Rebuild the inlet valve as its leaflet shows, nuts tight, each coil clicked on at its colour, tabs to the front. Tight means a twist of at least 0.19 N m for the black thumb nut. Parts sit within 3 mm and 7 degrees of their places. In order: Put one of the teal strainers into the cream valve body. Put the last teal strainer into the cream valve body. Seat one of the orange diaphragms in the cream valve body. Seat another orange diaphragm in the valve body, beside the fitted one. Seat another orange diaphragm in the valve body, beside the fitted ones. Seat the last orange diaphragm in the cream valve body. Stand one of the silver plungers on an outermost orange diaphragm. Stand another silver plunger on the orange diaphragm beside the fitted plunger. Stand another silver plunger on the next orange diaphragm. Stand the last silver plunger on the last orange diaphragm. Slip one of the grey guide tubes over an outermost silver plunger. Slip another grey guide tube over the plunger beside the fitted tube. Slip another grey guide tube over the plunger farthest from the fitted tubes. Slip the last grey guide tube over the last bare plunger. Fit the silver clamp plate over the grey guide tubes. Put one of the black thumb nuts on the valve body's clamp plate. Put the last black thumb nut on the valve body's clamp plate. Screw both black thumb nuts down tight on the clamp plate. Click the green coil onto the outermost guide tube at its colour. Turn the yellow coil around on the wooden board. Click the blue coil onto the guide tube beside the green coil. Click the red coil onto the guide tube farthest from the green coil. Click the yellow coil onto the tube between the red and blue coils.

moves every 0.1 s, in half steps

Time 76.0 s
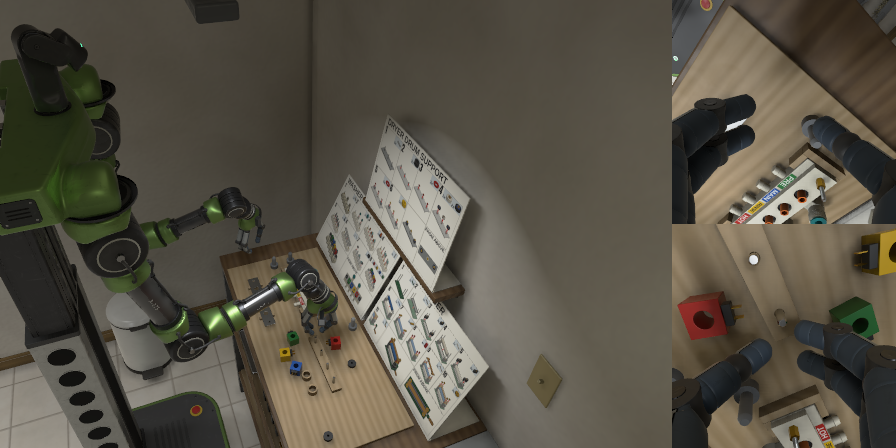C540 R494818499488599499401487492016t500483646i512516647m488516646e411766451 L436807580500600500554500584039t500529646i512473646m488473646e345769539

R500522490
hold
hold
hold
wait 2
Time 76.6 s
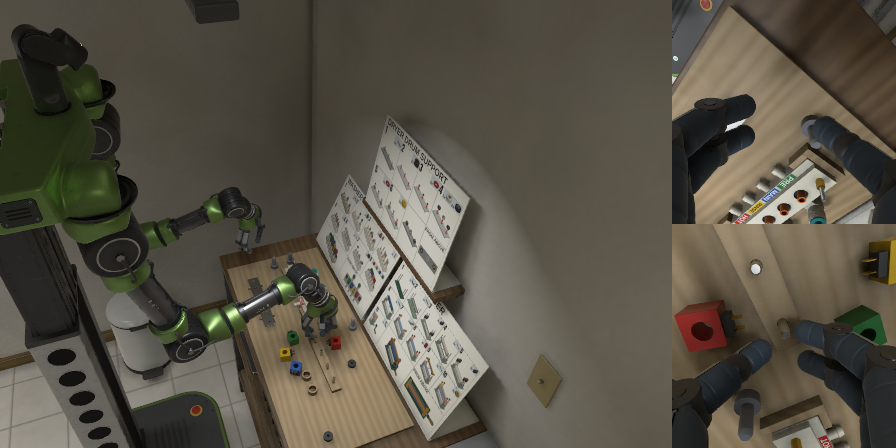C540 R494821498488599499401488491016t500483646i512516647m488516646e411766450 L436807580500600500554500584039t500529646i512473646m488473646e345769539

hold
R498500502
hold
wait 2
R498502500
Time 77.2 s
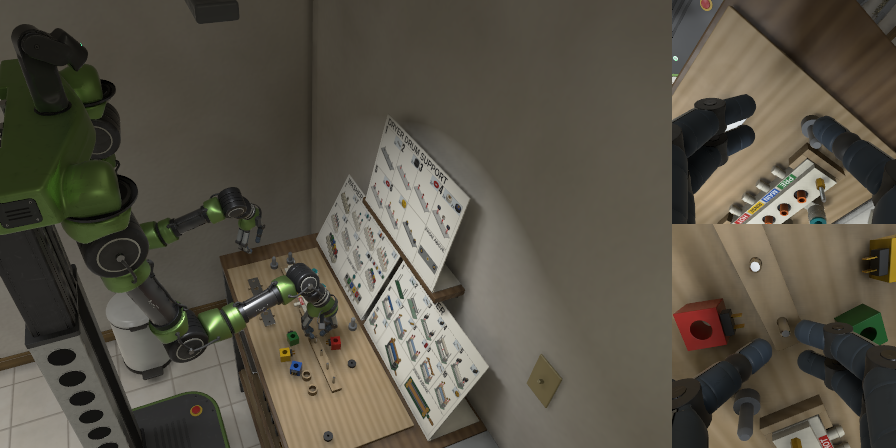C540 R494821499488599499401488491016t500483646i512516647m488516646e411766450 L436807580500600500554500584039t500529646i512473646m488473646e345769539

R496510502502498500500
R496518502
R496522502t500505500i500495500m500496500
R498520500t500506500m500495500
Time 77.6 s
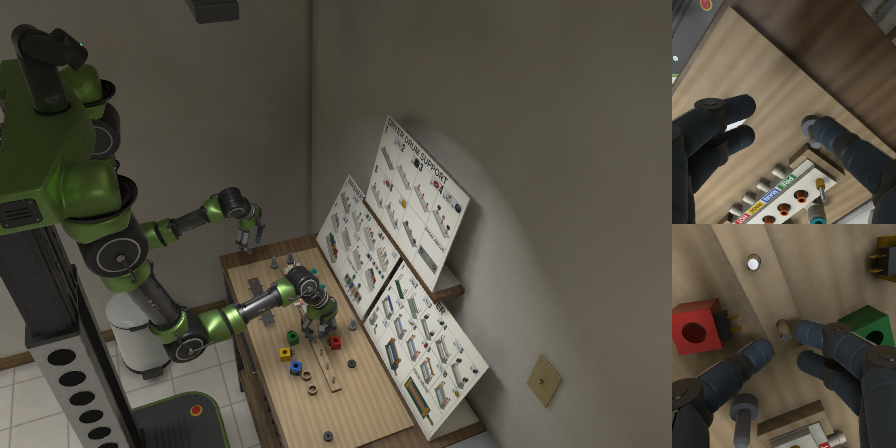C540 R493824499488599499401488490012t500485646i512514647m488515647e411767450 L436807580500600500554500584039t500529646i512473646m488473646e345769539

R498516500t500506500i500494500
R500510500500500498500t500506500i500494500m500495500
Rt500506500i500494500m500495500
Rt500503499i500499499m500495500
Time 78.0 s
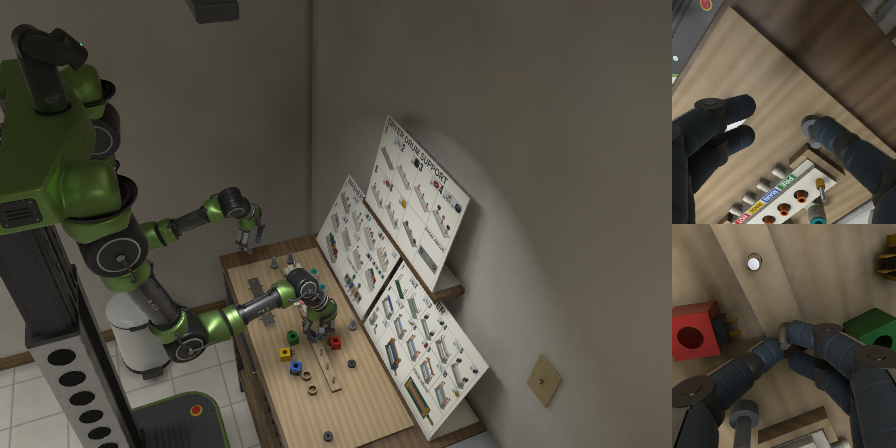C540 R494826499488599499401488490001t500491646i512510648m488509647e411767450 L436807580500600500554500584039t500529646i512473646m488473646e345769539

Rt500500499i500499499m500495500
Rt500504498i500495498m500499499
R498496498t500505498i500493498m500499499
R498484498
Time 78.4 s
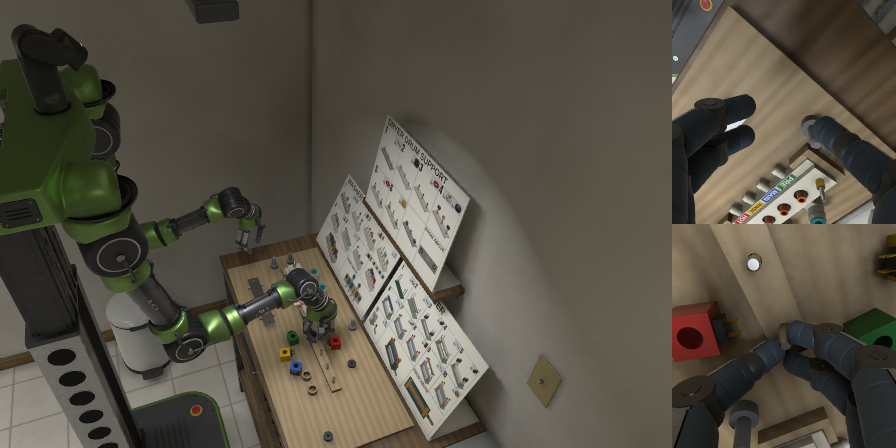C540 R493826499488599499401488490000t500492645i512510647m488506646e411767450 L436807580500600500554500584039t500529646i512473646m488473646e345769539

R498470500i500494498
R498448506t500504499
R498430516
R494424534500502500500
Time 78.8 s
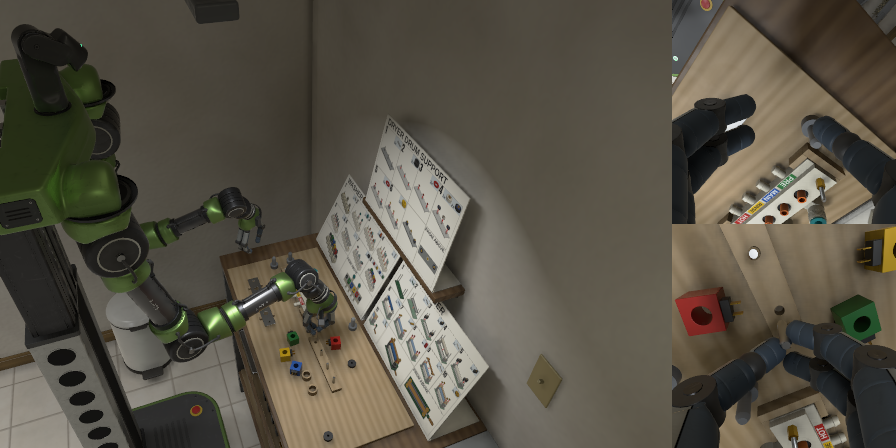C540 R493818500488599499401488490000t500493646i512510648m488506646e411766451 L436807580500600500554500584039t500529646i512473646m488473646e345769539

R491430554
R487444578
R485458596500504502500
R483472614
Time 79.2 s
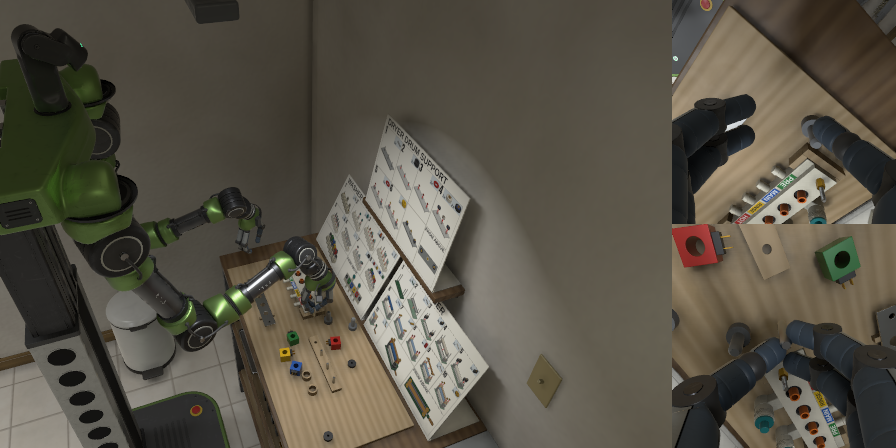C540 R491807515488599499401488492000t500493646i512510648m488506646e415764457 L436807580500600500554500584039t500529646i512473646m488473646e345769539

R481482624500506500500
R479496620500504500500
R479512608500504500500
R483530584
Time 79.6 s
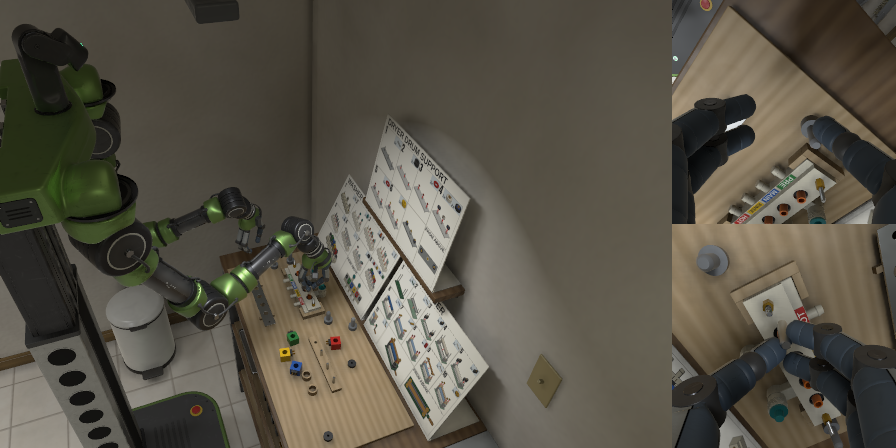C540 R488808536488599499401488495000t500493646i512510648m488506646e420759469 L436807580500600500554500584039t500529646i512473646m488473646e345769539

R489544562
R496548534502502500500
R500542514
R500526502
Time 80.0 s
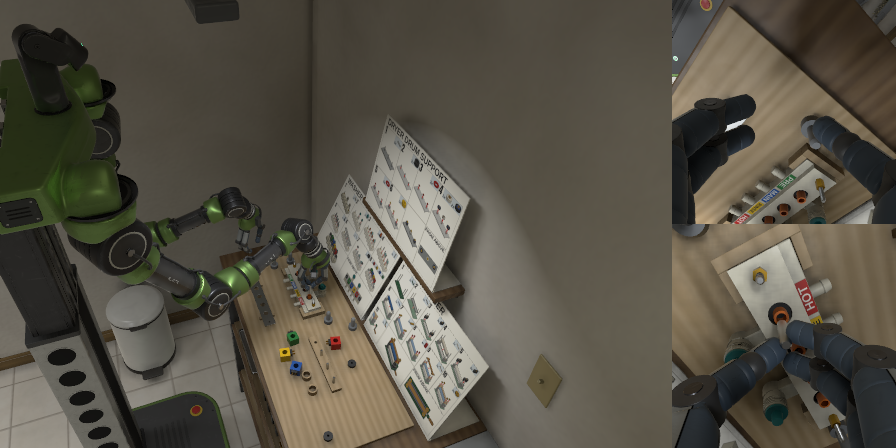C540 R487816542487599499401487496000t500493646i512510648m488506646e422756475 L436807580500600500554500584039t500529646i512473646m488473646e345769539

hold
hold
hold
R498498498498500498500
R496500498498500496500
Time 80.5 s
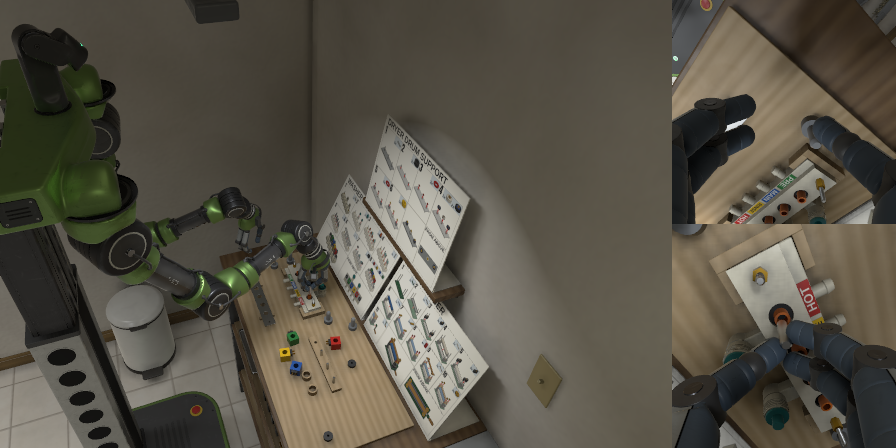C540 R487816542488599499401488496000t500493646i512510648m488506646e422757475 L436807580500600500554500584039t500529646i512473646m488473646e345769539

R494500498498500494500
R494498496498500494500
R496498498
R496500498
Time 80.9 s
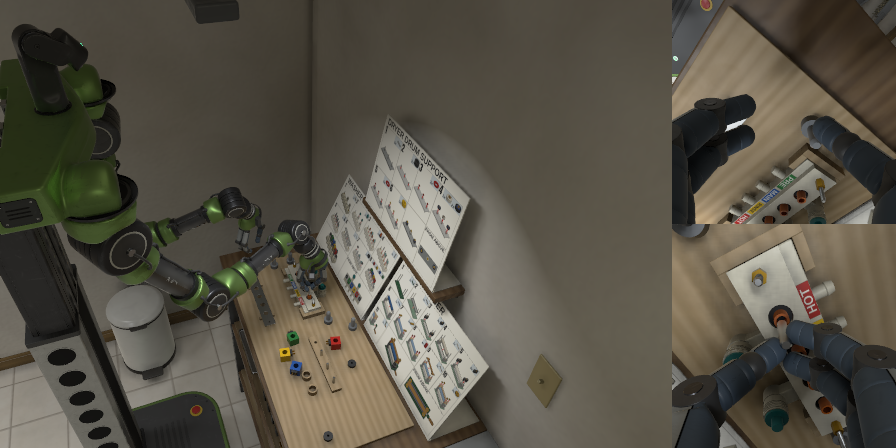C540 R487816542491600498400491496000t500493646i512510648m488506646e421757474 L436807580500600500554500584039t500529646i512473646m488473646e345769539

R498504498
R498504498
R498506496
R498506498
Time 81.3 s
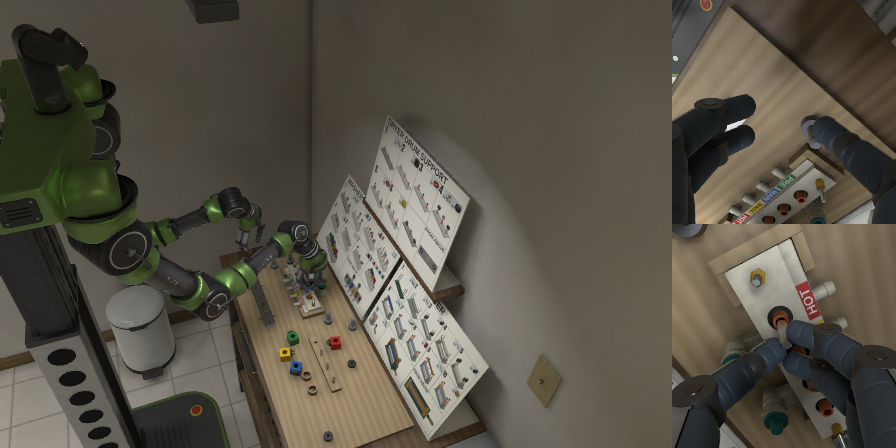C540 R487817542491600498400491496000t500493646i512510648m488506646e421757474 L436807580500600500554500584039t500529646i512473646m488473646e345769539

hold
hold
R500498498
hold
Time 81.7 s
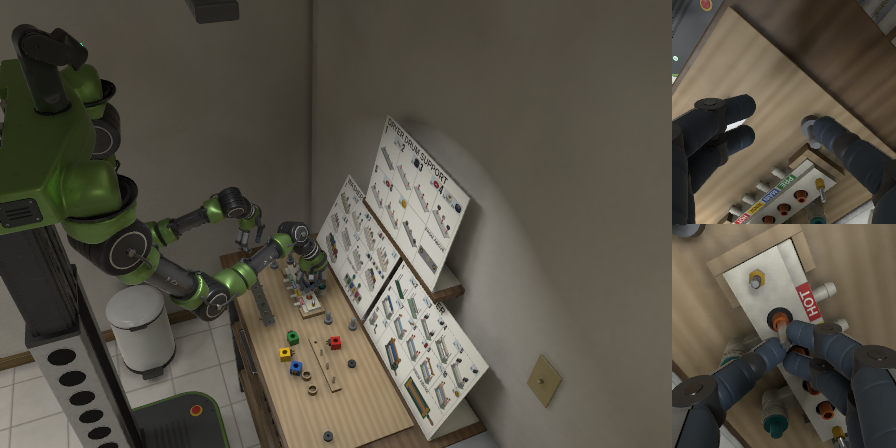C540 R486818542491600498400491496000t500493646i512510648m488506646e421757474 L436807580500600500554500584039t500529646i512473646m488473646e345769539

hold
hold
R498504498
R498508498
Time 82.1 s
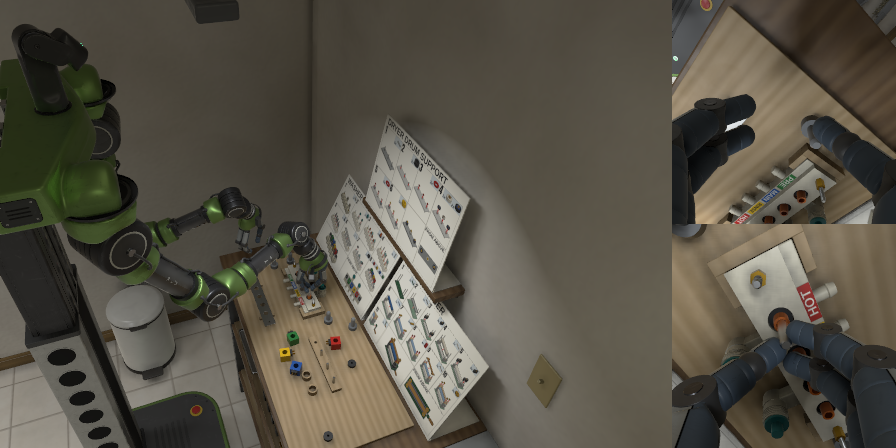C540 R487818542491600498400491496000t500493646i512510648m488506646e421757474 L436807580500600500554500584039t500529646i512473646m488473646e345769539

R498512498
R498510498
R498506498
R498502498t500502499i500495498
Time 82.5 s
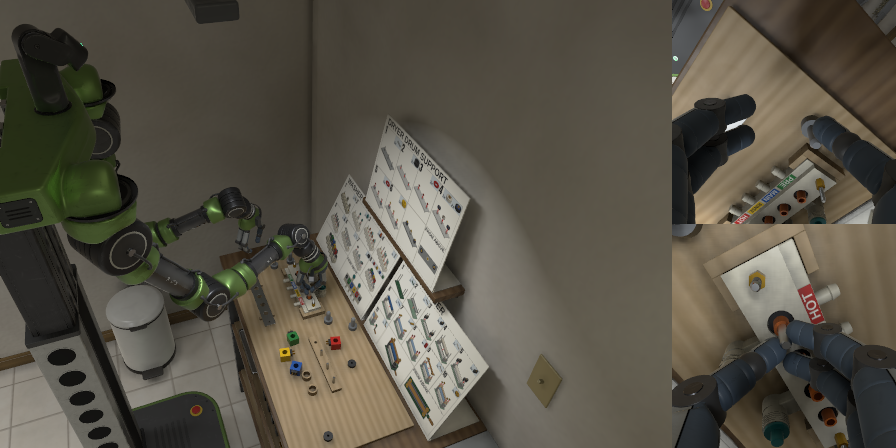C540 R487820542491600498400491496000t500493646i512510648m488506646e421757474 L436807580500600500554500584039t500529646i512473646m488473646e345769539

Rt500501500i500498500
Rt500499500i500501500m500501500
Rt500498500i500502500m500503500
Rt500496500i500503500m500504500
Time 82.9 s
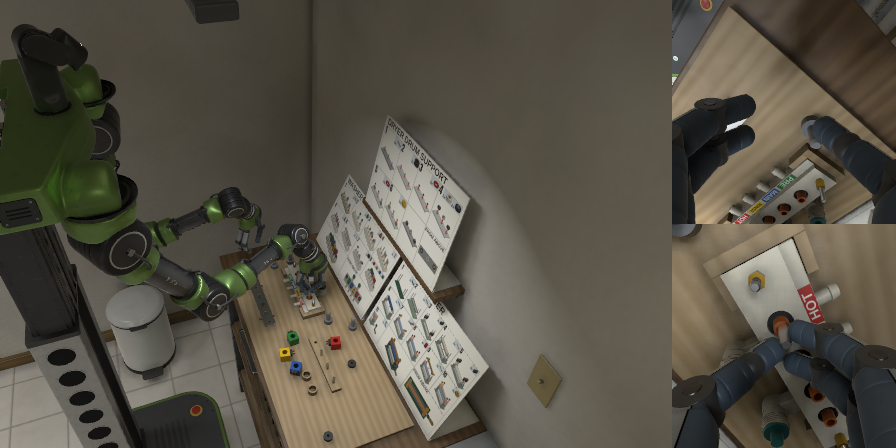C540 R486820542491600498400491496001t500491646i512512648m488507646e421757474 L436807580500600500554500584039t500529646i512473646m488473646e345769539

Rt500495500i500504500m500505500
Rt500492500i500505499m500507501
Ri500503499
hold
